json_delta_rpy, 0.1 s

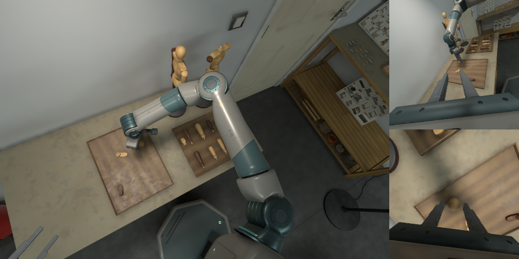R 620 -264 55, 0 0 -100, -36 93 0, 58. L 593 159 325, 14 -88 -45, -96 -1 -28, 38. Base. Camera 352 -104 1028, 7 -37 -93, -84 -53 14

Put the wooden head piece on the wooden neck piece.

{"right": {"position": {"x": 0.7, "y": 0.3, "z": -5.3}}}
